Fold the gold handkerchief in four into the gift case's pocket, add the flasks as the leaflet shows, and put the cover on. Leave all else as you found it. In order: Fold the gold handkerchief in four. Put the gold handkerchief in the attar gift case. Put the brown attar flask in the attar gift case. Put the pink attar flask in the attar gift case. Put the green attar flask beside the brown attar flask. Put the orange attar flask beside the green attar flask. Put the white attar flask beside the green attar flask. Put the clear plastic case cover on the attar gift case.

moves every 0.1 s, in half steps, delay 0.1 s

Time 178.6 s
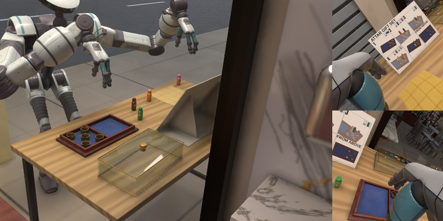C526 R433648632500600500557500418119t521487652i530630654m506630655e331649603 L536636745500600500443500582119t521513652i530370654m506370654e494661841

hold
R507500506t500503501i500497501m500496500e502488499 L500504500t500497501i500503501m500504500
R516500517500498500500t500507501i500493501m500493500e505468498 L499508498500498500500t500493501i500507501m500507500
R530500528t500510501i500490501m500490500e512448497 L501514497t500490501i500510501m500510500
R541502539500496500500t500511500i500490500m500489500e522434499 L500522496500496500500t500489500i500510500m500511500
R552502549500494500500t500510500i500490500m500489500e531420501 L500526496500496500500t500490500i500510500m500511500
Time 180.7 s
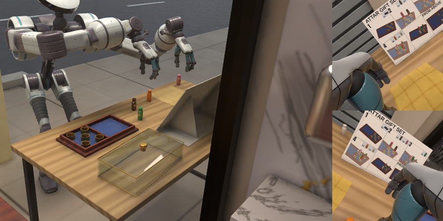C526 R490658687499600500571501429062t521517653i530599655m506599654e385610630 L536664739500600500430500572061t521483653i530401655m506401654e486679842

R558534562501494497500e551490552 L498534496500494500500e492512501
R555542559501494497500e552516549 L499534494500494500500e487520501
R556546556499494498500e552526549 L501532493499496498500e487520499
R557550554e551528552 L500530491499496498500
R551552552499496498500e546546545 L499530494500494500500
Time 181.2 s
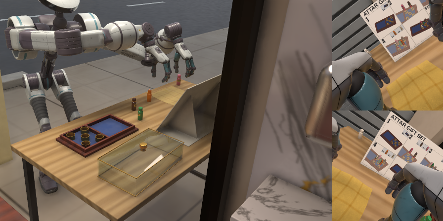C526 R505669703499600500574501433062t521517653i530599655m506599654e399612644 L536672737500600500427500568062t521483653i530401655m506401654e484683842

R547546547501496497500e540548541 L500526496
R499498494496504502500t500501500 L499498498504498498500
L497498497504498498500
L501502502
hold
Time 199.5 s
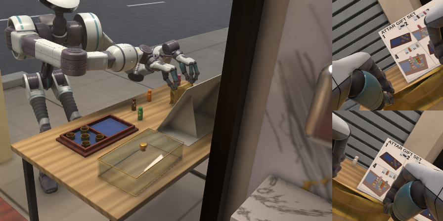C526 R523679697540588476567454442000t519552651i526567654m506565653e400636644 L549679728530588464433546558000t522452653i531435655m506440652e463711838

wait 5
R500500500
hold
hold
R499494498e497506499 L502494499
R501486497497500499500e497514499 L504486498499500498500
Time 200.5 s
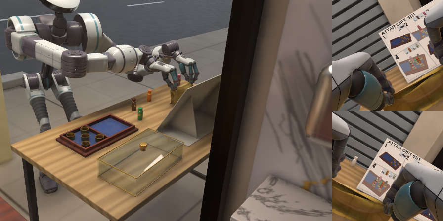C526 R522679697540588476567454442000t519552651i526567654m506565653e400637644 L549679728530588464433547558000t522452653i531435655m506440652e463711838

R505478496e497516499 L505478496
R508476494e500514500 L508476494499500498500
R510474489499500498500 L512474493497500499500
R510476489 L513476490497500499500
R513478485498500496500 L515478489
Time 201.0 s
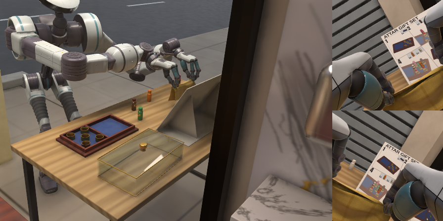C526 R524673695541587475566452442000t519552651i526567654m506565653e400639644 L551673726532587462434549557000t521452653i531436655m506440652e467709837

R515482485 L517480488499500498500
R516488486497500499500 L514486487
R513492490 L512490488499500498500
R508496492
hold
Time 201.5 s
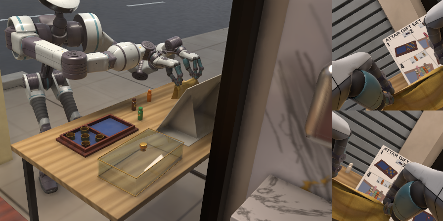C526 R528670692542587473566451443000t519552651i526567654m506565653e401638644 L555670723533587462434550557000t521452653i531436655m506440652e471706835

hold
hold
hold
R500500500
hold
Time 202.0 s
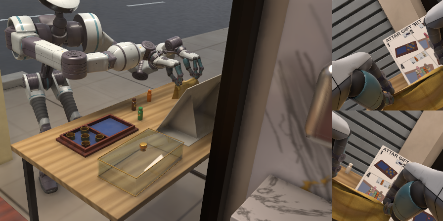C526 R528670692542587473566451443000t519552651i526567654m506565653e401638644 L555670723533586462434550557000t521452653i531436655m506440652e471706835

hold
hold
R500504500 L500504500
R498508501 L498510501
R495514502501500502500e499502498 L495516504501500502500
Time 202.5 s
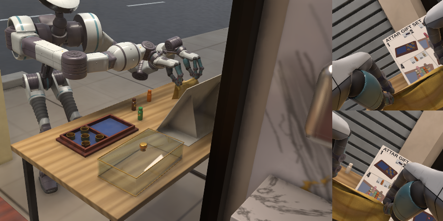C526 R528671692542587473566451443000t519552651i526567654m506565653e401639644 L554671723533587462434550557000t521452653i531436655m506440652e471707835

R492518506e497502499 L492518508
R487518510503500501500e497506499 L488518512503500501500
R482516514503500501500 L483514516503500501500
R479514516 L479514518
R478508519501500502500 L479510518501500502500
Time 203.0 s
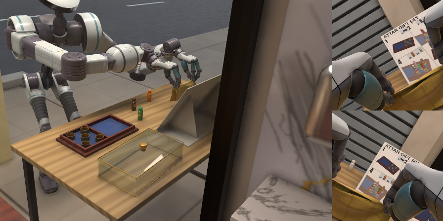C526 R524675695541587475566452442000t519552651i526567654m506565653e400640644 L551675726532587463434548557000t521452653i531435655m506440652e466709837

R476508519 L478508520
R476510519501500502500 L476506519501502502500
R478512519e500500500 L478508519
R478510520501500502500 L479510518502500504500
R478510519 L479510518
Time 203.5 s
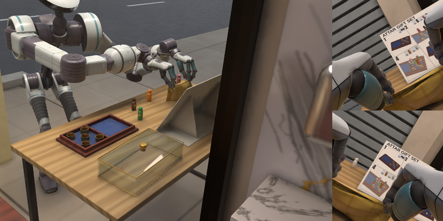C526 R518677701541588476567453442000t519552651i526567654m506565653e400642643 L545677731530588463433547558000t521452653i531436655m506440652e460712840

R477510517502500504500 L478510519503500501500
R480508513 L478508519
R482506513 L480506515
R487504510 L488506512501500502500
R491504509 L492504506
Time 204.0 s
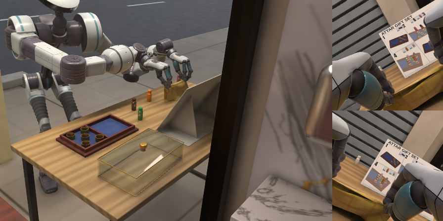C526 R513679705540589477567454442000t519552651i526567654m506565653e399644643 L540679736530589464433546558000t521452653i531435655m506440652e454714843

hold
L498500501
hold
hold
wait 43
R500500500500502500500 L503498501500502500500
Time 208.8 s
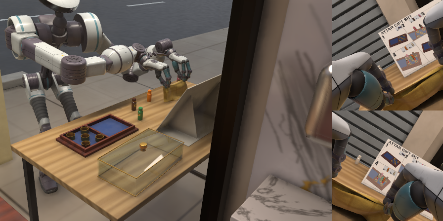C526 R513679705539589476567455442000t519552651i526567654m506565653e400644644 L539680736529589465433545558000t521452653i531435655m506440652e454714843

R500500500500504500500e506494504 L504496500
R499500503500506500500e508494508 L505494498500504500500
R499500503500506500500 L505494498500506500500
R499500503500508500500 L507494495500510500500
R498502501500510500500 L508498494500510500500
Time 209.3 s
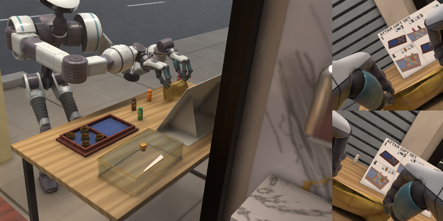C526 R512680705538589475564455438000t519552651i526567654m506565653e401644646 L540678735527589463436545562000t522452653i531435655m506440652e456712844

R501502502500510500500 L512500493500510500500
R501502502498508501500 L512502493500510500500
R501504502498508501500 L510504493500508500500
R499504503500510500500 L507506495500508500500
R498510505 L503512497
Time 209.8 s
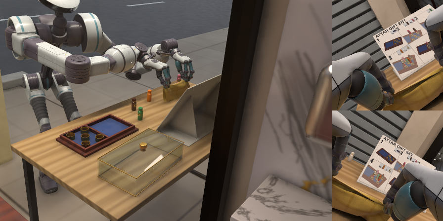C526 R512680706536589472559455433000t519552651i526567654m506565653e404645649 L542679733524589462441545567000t522452653i531435655m506440652e459710844

R496516506 L500518500
R495516504 L497516503
R496510502e501498502 L497510503
R498504501 Le491510495
hold
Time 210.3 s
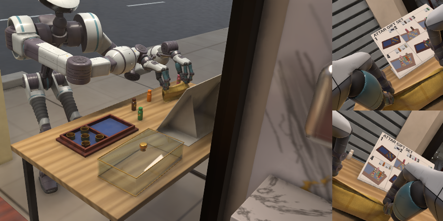C526 R512683707536589471558455433000t519552651i526567654m506565653e404646650 L542682733524589461441545567000t522452653i531435655m506440652e456712844

L500502500
hold
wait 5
R498502501 L497500503
R498504501500498500500 L494500507500498500500
R496506502500496500500 L489502509500494500500
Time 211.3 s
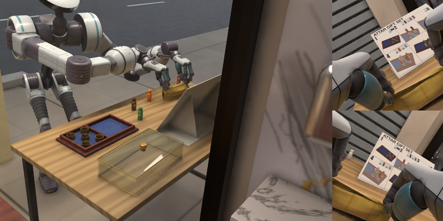C526 R511683707536589471559455433000t519552651i526567654m506565653e404646650 L542682734524589461441545567000t522452653i531435655m506440652e455713844

R493506505500494500500 L486504513500492500500
R490510507500494500500 L483506516499494498500
R489514509500492500500 L482508519500494500500
R487516510 L483512516500494500500
R487516510500494500500e494526496 L485514515500494500500
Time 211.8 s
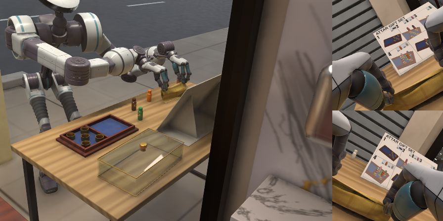C526 R509686709537589474563455436000t519552651i526567654m506565653e402648648 L538684738526589463437545563000t522452653i531435655m506440652e449716845

R489518509e493538499 L487520515
R489520509500496500500e492540501 L488522512500498500500
R489518509e493536503 L488522512500498500500
R489520509500498500500e493538503 L488522512
R491520509e493538505 L488524512500498500500
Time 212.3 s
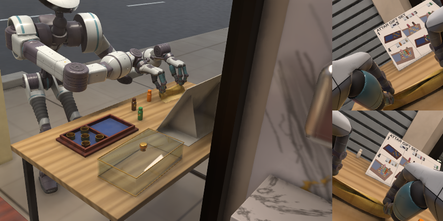C526 R506691712538589475564455438000t519552651i526567654m506565653e400658648 L534689741528589463435546561000t521452653i531435655m506440652e441720846

R491518509498498501500e494536507 L489526509
R492518508 L492524506
R494518507 L493520505
R495514504e495518504 L498516505
R495510504e493526505 L499512503
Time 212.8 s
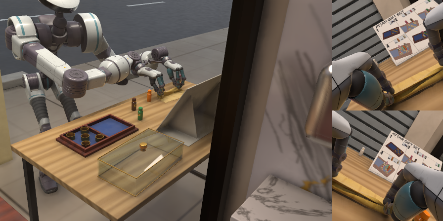C526 R505695714538589475565455439000t519552651i526567654m506565653e399665649 L532695743528589463435546561000t521452653i531435655m506440652e435723847

L498506501
hold
hold
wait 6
R499498498t506528487i503479490 L501498502t504465484i498526488m501506497
R497496499t505516493i503488494m500498498 L499496503t503478490i498515493m501498499
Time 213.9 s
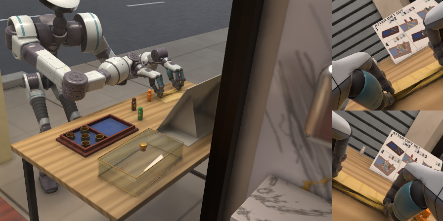C526 R504696714538589475565455439000t519552651i527567654m506565653e399667650 L532696743528589463435546561000t521452653i530435656m506440652e434723847

R496492502t503495500i503505499m500510500 L497494503t501500497i499495498m500485501
R495490504t501482502i501516501m500516501 L495492504t500514500i500483500m500478502
R494490507t501479503i501517501m500518502 L494492507t501517501i501479501
R492492508m500511501 L492492508i501485500m500489502
R492490508t500494500i500504500m500504500 L492492508t500506500i500496499
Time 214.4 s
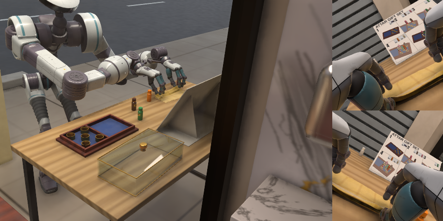C526 R503694715538589475565455439030t522533653i530583655m506583654e399666650 L530694745528589463435546561029t521466653i530416655m506418654e433722848

R492490508t500499500 L492490508t500501500i500501499m500499500
R492488508501500502500i500499500 L493490505501500502500
R493488505 L493488505
R495488504503500501500 L495488504503500501500
R495486504503500501500 L495486504503500503500
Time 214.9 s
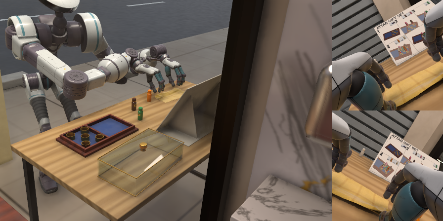C526 R501691717538589476566456439031t522532653i530583655m506583654e399666650 L529691747527589464435545561030t522468653i530417654m506417654e434721849

R497488503 L497488503
R497490503502500504500e504490500 L496490502
R498494501 L498492501501500502500
R499494498 L498494501
R499496498 L500496500503500501500
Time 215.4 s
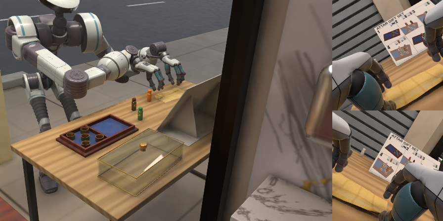C526 R500689717536590477566458438031t522532653i530583655m506583654e400664650 L528689747526590465434543562030t522468653i530417654m506417654e437719850

hold
L500500500
hold
Rt500498500i500502500m500502501 Lt500502500i500498500m500498500
R503492501503496503500t500495500i500505500m500505501 L500496500501500502500t500505500i500495500m500494500
R504482500504492505500t500492500i500508500m500508500 L500492500t500509500i500491500m500491500
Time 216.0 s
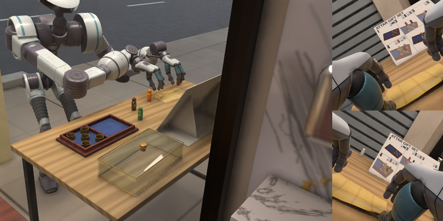C526 R500688717536590477567458439033t522531654i530584655m506584655e400664650 L528689747526591466434542562032t521468653i530416654m506416654e438718851

R506470499506488508500t500491500i500509500m500509500e498460481 L500486500503500503500t500509500i500491500m500491500
R508462499507482512500e499432472 L499484503506498504500
R512452497509478516500e496418467 L500478504507498506500
R514450496510474517500e492418466 L502476504508500508500
R514458498508470514500e485420467 L504474505508500508500
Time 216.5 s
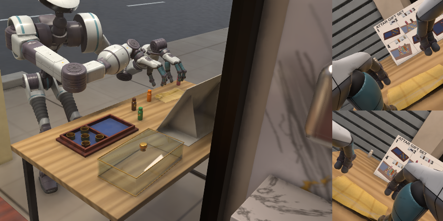C526 R502679718529595487579469447052t521522654i530594655m506594655e399648643 L528684748522593470432537563052t521478653i530406655m506406654e445713852

R515472500506470513500e482426469 L505476507508498508500
R515488500505468511500e482434473 L505476507507498506500
R517496499503468507500e481442476 L503476507507498506500
R517498499503466507500e482466479 L503476507508498508500
R516500502503466507500e486488484 L504476509508498508500
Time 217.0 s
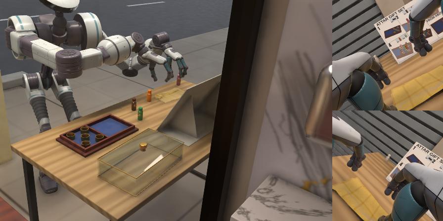C526 R506674718521598497593479471052t521522654i530594655m506594655e395632637 L528678750517596476429529564052t521478653i530406655m506406654e454705854

R518500501501468506500 L505478511507498506500
R519500503501468506500 L505478511507498506500
R517500503501466506500 L506480513508498508500
R517500503501466506500 L504480514510498507500
R519500503500468504500 L504482514509498505500
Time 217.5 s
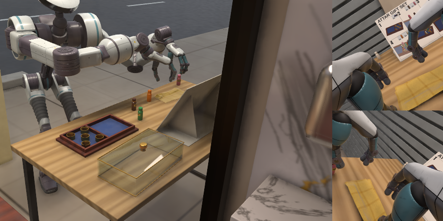C526 R510674719514599502599486500052t521522654i530594655m506594655e394632636 L530673753511598483426520565052t521478653i530406655m506406654e461698855

R519500504500468504500e503496503 L505482515507496506500
R519502504500466504500e504478505 L505484517507496506500
R518500505500466504500e506466508 L506482519507496506500
R517498503500468504500e509480511 L507482521507496506500
R515500504500468504500e513502514 L507484521507496506500
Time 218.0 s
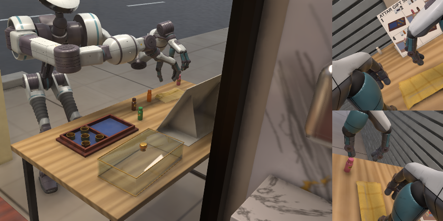C526 R515674720509600504595490530052t521522654i530594655m506594655e396627638 L531668758507599490424512563052t521478653i530406655m506406654e466691855

R518502505499468503500 L507486521507496506500
R518500505497468503500 L510484522507496506500
R516502506497466503500e522504525 L509486525509494505500
R516500506497468503500e522488525 L507486525509494505500
R516500506496472502500e523494527 L505488522506496504500
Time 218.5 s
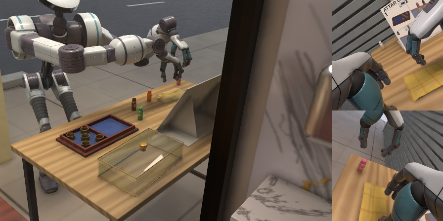C526 R519675722504600504582494557052t521522654i530594655m506594655e401628644 L533664764503600496420504560052t521478653i530406655m506406654e470686856

R515500504496474502500e521508528 L506490519506496504500
R513498505498480501500e517504523 L506492513
R508500503501488502500e511496515 L502496510503498501500
R503502503501494502500e506494508
hold
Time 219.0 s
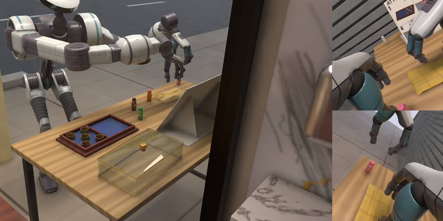C526 R522675723502600503571496571052t521522654i530594655m506594655e405628649 L534662768500600500419500558052t521478653i530406655m506406654e471684857

hold
R499500498
hold
hold
R501510502499498498500t500503500i500497500m500497500
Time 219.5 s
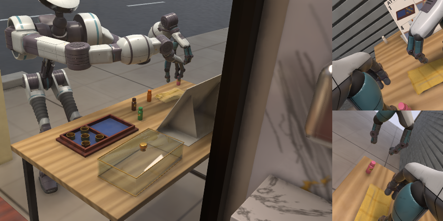C526 R522675723502600503570496571052t521522654i530594655m506594655e404628649 L534662768500600500419500558052t521478653i530406655m506406654e471684857

R502524504497496499500t500507500m500498500
R504538505498494501500t500503500i500499500
R505544507500494500500i500499500m500499500
R503550503500496500500
R501548502e501524502
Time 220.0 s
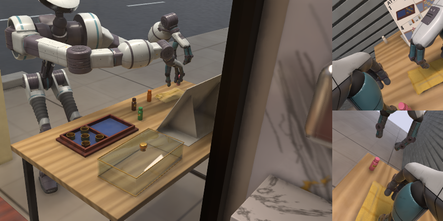C526 R523684724502600502567497574046t521525654i530592655m506592655e406635650 L534662768500600500419500558052t521478653i530406655m506406654e471684857

R501548502e501522502
R501546502e501522502
R500540500e499522503
R500532500e498518501
R500518500e500510500
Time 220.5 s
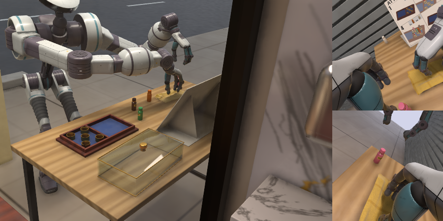C526 R523695724502600502567497574046t521525654i530591655m506591655e406640651 L534662768500600500419500558052t521478653i530406655m506406654e470684857

Re500504500 L500500500
hold
R500498500
hold
R500502500
R500504500
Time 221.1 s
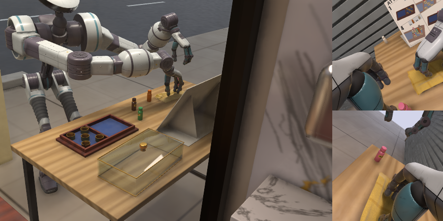C526 R523696724502600502567497574046t521525654i530591655m506591655e406641651 L534662768500600500419500558052t521478653i530406655m506406654e470684857

R500506500
R500508500
R501508502
R501506502
R500506500
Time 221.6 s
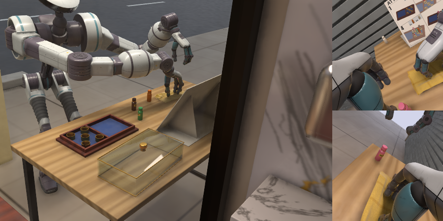C526 R523698724502600502567497574046t521525654i530591655m506591655e406642651 L534662768500600500419500558052t521478653i530406655m506406654e470684857

R500506500
R500506500
R500508500t500499500
hold
hold
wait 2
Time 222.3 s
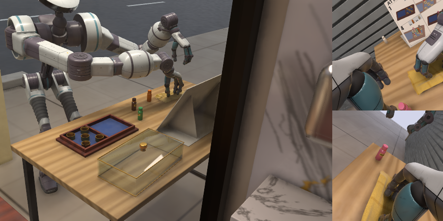C526 R523698724502600502567497574046t521525653i530591655m506591655e406642652 L533662768500600500419500558052t521478653i530406655m506406654e470684857

R502506499498498501500
R502508499
R500508500500500500500t500498500
hold
R501506497
Rt501498500
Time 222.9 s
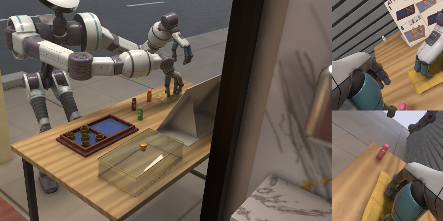C526 R523698724501600501567499574046t521525653i530591655m506591655e406642652 L533662768500600500419500558052t521478653i530406655m506406654e470684857

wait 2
R501506497500500500500
R502508499498500501500
hold
Rt501499501
hold
